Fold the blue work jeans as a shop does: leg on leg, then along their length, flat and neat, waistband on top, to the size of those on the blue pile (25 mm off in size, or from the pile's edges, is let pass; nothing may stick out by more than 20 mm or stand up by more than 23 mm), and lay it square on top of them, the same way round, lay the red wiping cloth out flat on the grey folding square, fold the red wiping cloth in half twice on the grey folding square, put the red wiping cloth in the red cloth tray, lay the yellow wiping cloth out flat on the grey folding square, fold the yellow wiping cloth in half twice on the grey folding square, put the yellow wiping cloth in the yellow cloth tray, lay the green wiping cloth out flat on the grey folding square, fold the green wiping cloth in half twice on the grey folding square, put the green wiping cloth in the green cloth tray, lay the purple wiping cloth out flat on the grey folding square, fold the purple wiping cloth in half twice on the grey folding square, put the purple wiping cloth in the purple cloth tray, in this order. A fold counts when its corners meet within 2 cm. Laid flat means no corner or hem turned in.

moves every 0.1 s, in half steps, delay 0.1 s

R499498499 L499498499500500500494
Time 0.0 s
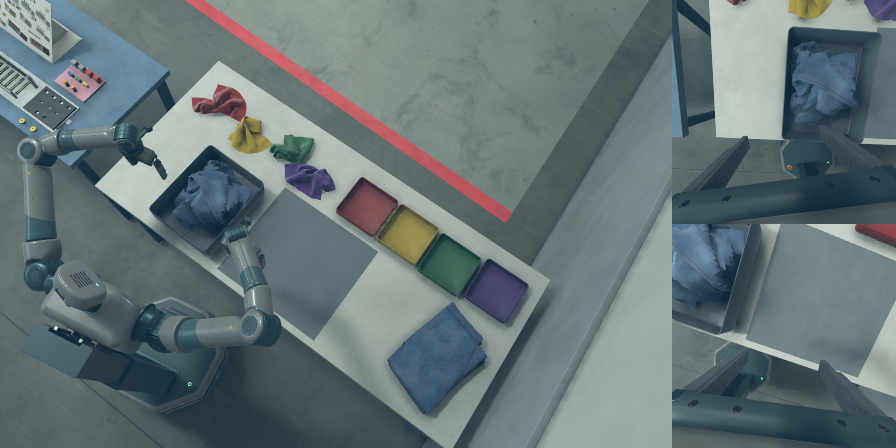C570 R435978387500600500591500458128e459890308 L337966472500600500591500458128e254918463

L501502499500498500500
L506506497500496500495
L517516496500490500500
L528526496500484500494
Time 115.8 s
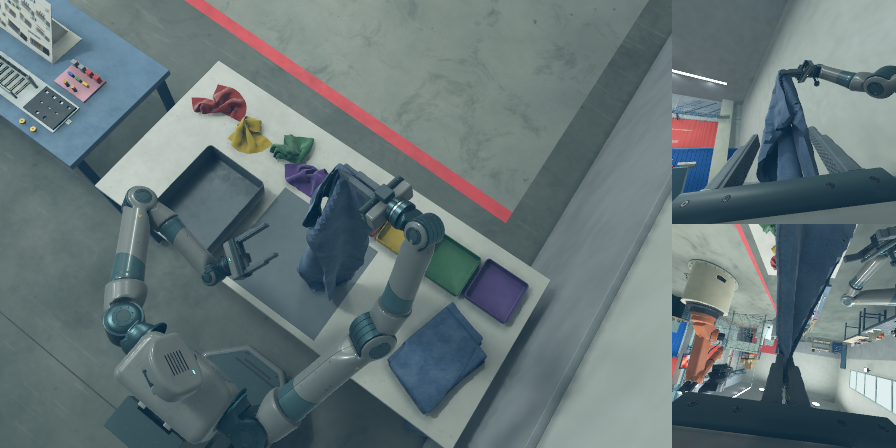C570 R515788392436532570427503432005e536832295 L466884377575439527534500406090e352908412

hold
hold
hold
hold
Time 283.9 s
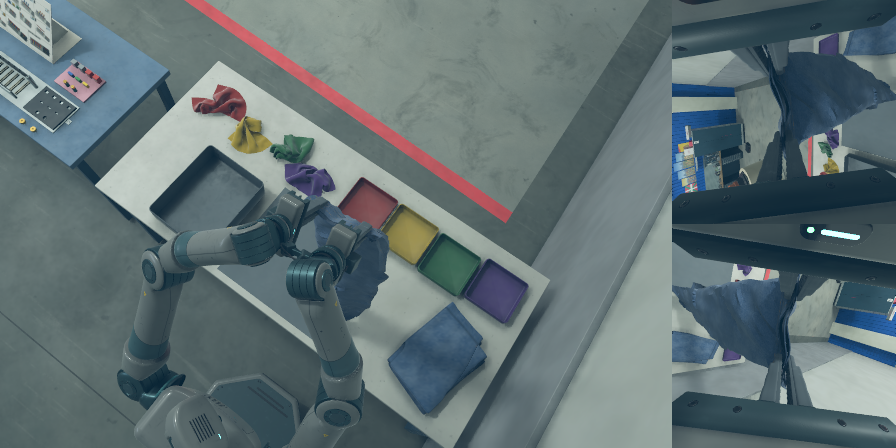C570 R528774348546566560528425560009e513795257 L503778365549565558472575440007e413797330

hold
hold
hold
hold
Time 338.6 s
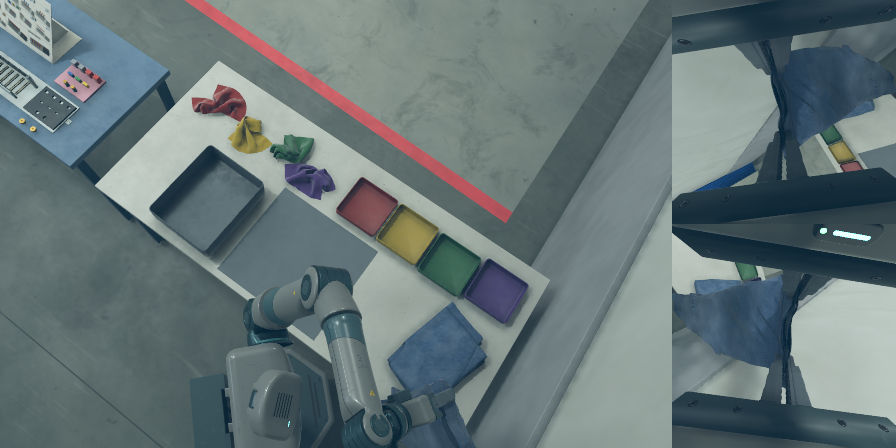C570 R581787231571564530560423523007e540803153 L571788260572564526440576476007e504783316

hold
hold
hold
hold
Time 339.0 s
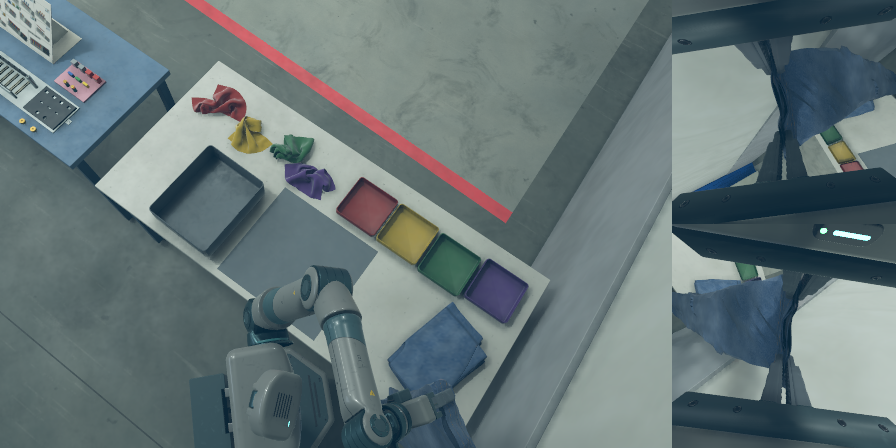C570 R581787231571564530560423523007e540803153 L571788260572564526440576476007e504783316

hold
hold
hold
hold
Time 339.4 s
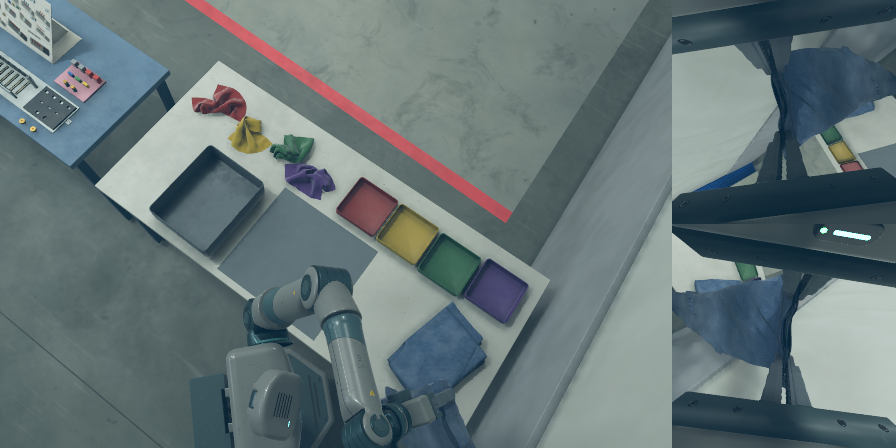C570 R581787231571564530560423523007e540803153 L571788260572564526440576476007e504783316

hold
hold
hold
hold
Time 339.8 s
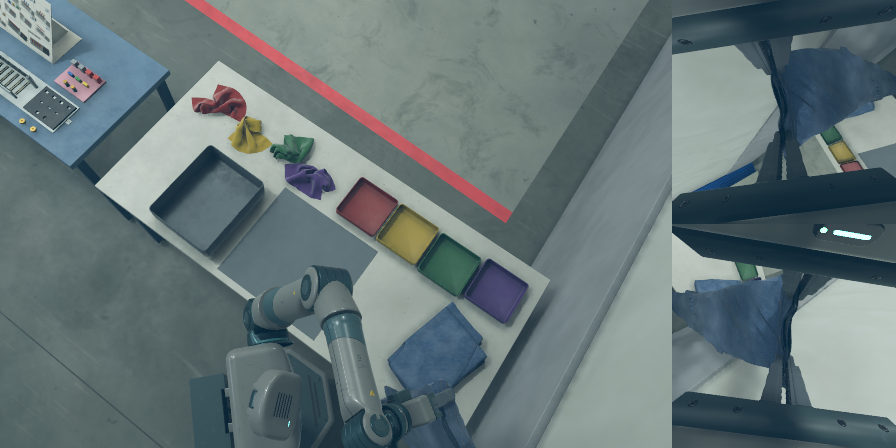C570 R581787231571564530560423523007e540803153 L571788260572564526440577476007e504783316

hold
hold
hold
hold
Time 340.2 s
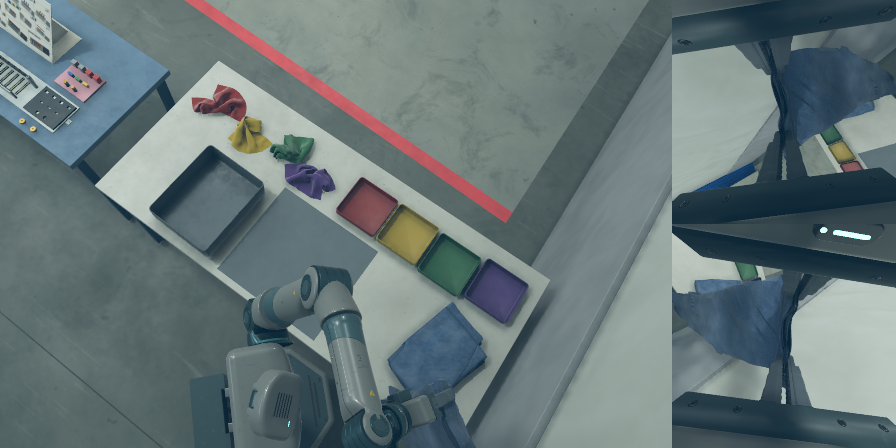C570 R581787231571564530560423523007e540803153 L571788260572564526440577476007e504783316

hold
hold
hold
hold
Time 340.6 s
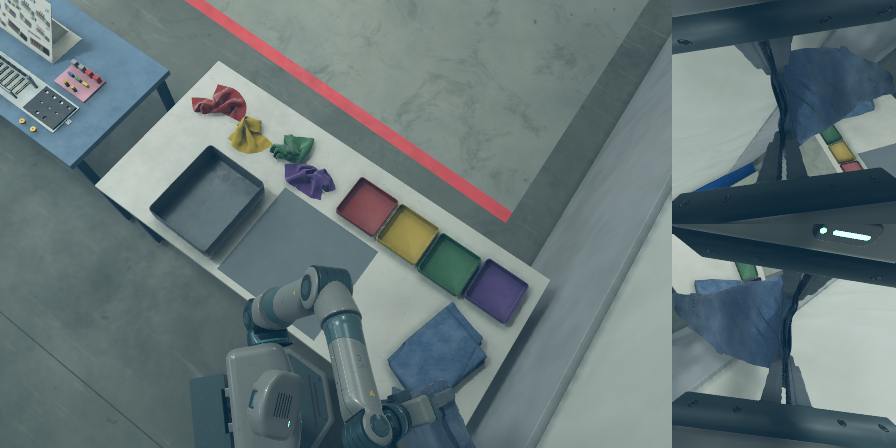C570 R581787231571564530560423523007e540803153 L571788260572564526440576476007e504783316

hold
hold
hold
hold
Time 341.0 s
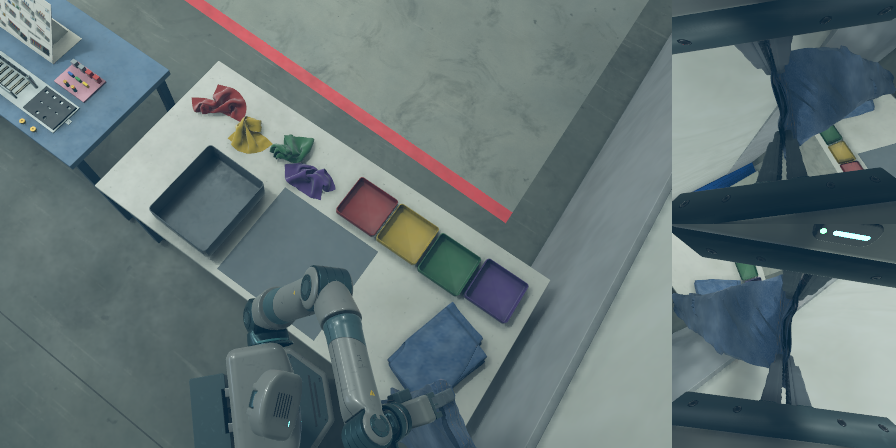C570 R581787231571564530560423523007e540803153 L571788260572564526440576476007e504783316

hold
hold
hold
hold
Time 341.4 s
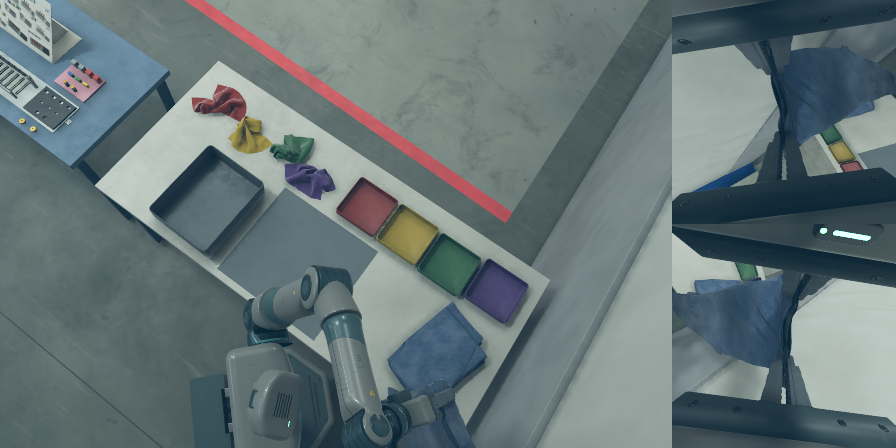C570 R581787231571564530560423523007e540803153 L571788260572564526440576476007e504783316

hold
hold
hold
hold
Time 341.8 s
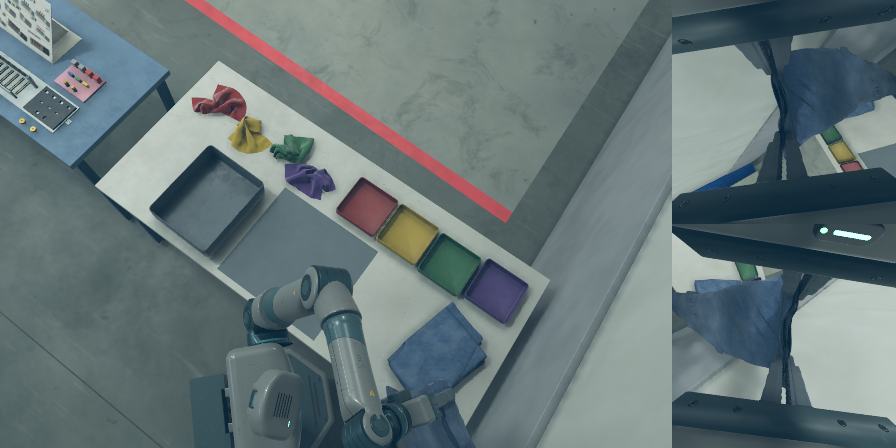C570 R581787231571564530560423523007e540803153 L571788260572564526440576476007e504783316

hold
hold
hold
hold
hold
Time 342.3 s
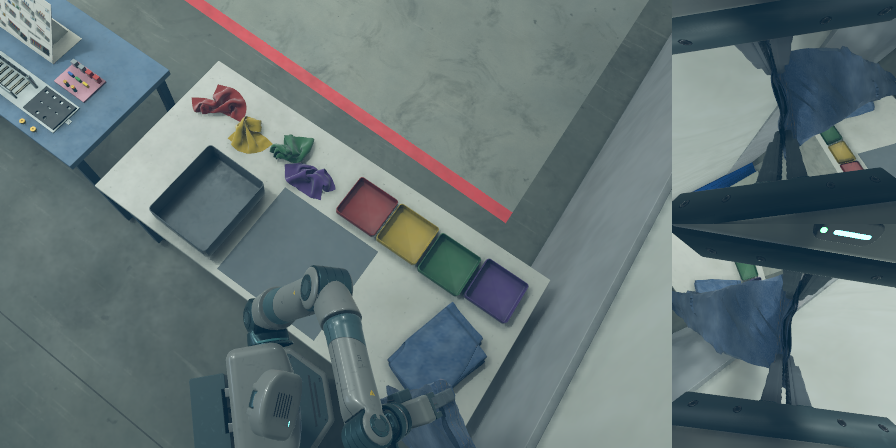C570 R581787231571564530560423523007e540803153 L571788260572564526440577476007e504783316

hold
hold
hold
hold
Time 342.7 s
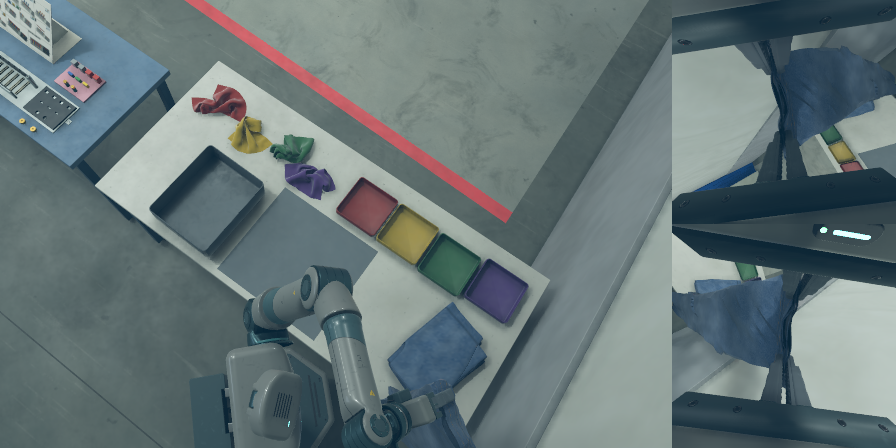C570 R581787231571564530560423523007e540803153 L571788260572564526440577476007e504783316

hold
hold
hold
hold
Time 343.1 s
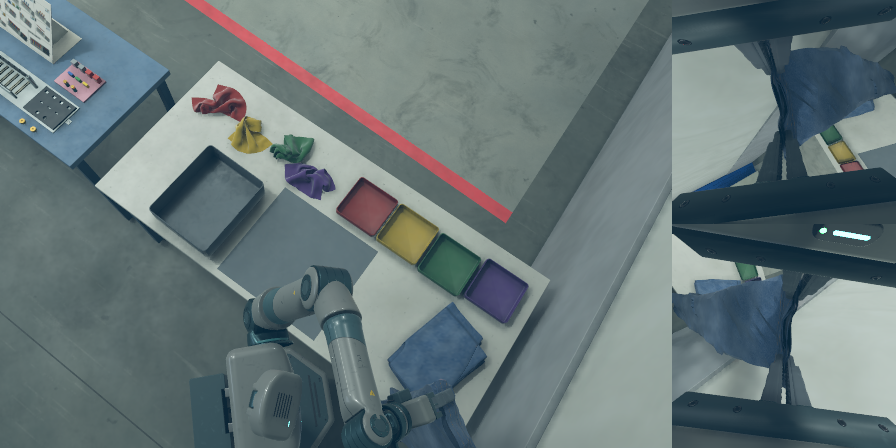C570 R581787231571564530560423523007e540803153 L571788260572564526440576476007e504783316

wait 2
R497504503 L496504504
R499512504 L497512506
R503526508 L500528508
R508536510 L506540511e514506523
R510544512 L509546514
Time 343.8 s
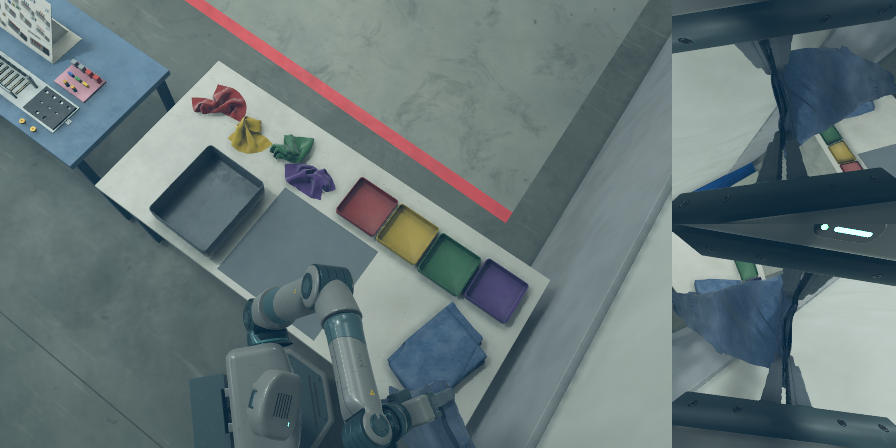C570 R582789231571564530560423523007e541804152 L571789260572564526440577476007e505783317

R513544512 L513546515
R513536515 L515538516
R516526518 L516528518
R524516524 L521516522
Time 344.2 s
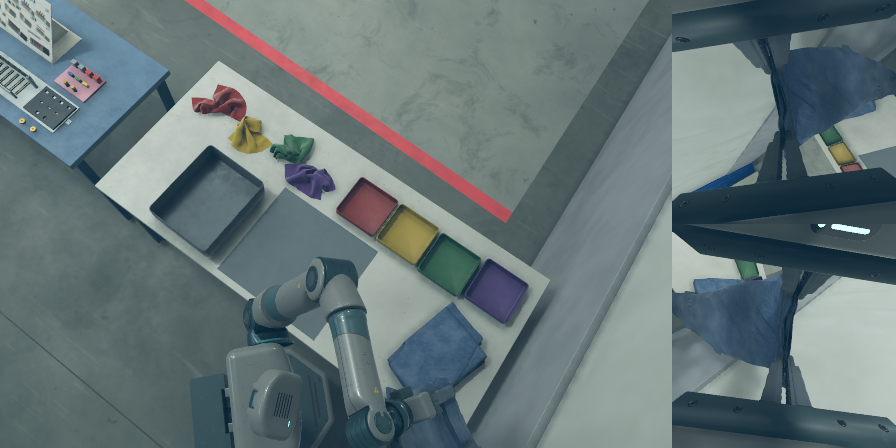C570 R585796233571564529560423523007e544807150 L574797262572564526440577476007e508785321

R531510531 L528508528
R540504539501500499500e521500525 L539504538
R547500546 L547502546501500499500
R553498551 L552500550
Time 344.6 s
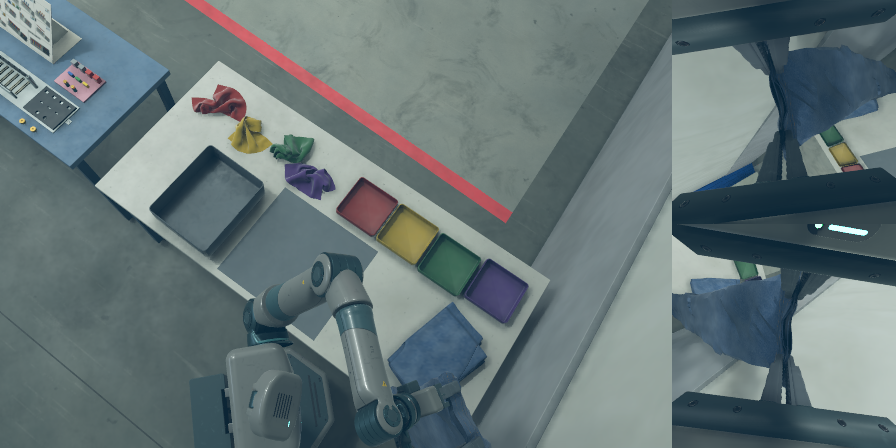C570 R590799237571564530560423523007e547808152 L579799265572564526440576476007e511786325

R555498553 L553500554
R555498550501500496500 L556498554500500497500e521516533
R553500549 L555500553
R552500547 L552502550
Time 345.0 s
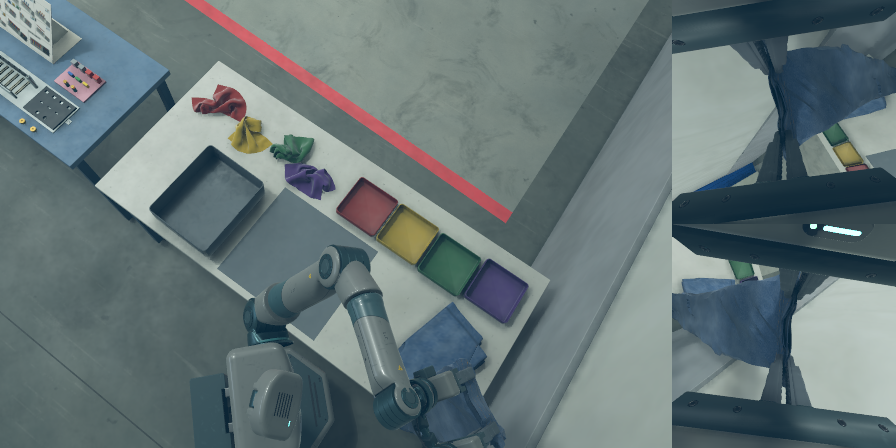C570 R599799244571564530560423523007e551808158 L588800273572564526440577477007e515789330

R547500546 L549504547
R547500546 L547502546
R549502547 L546502547
R548502549e519502544 L547502546501500499500
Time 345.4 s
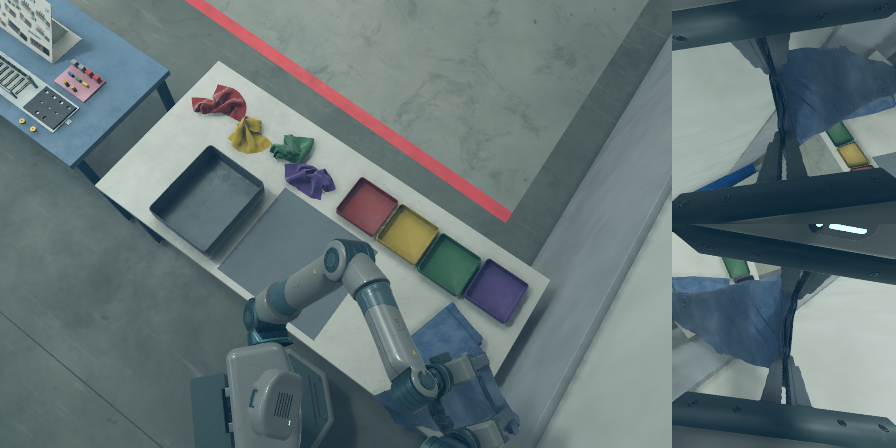C570 R608800251571563530559423523007e555809165 L597801280572564526441577476007e518791334

R548502549 L547502546
R547502546 L547502546
R546502545 L546502545e518516519
R547504543 L546502545
